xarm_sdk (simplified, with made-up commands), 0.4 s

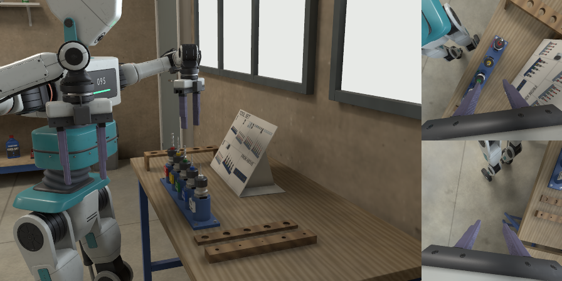R 350 -411 293, 0 0 -100, 75 67 0, 64. L 354 254 279, 0 -1 -100, 28 96 -1, 64. Base. Camera 868 -1146 580, -29 93 -24, 96 29 -1
right.set_servo_cartesian([350.0, -411.4, 293.2, 179.9, 0.1, 131.8])
right.set_gripper_position(423)
left.set_servo_cartesian([354.1, 254.4, 279.0, -179.6, 0.2, 163.7])
left.set_gripper_position(427)
base.move(0.0, 0.0, 0.0)

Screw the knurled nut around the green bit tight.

right.set_servo_cartesian([349.9, -411.2, 293.4, 179.9, 0.2, 131.8])
left.set_servo_cartesian([352.0, 344.5, 297.1, -179.9, 0.2, 170.1])
base.move(0.2, -0.1, 0.0)
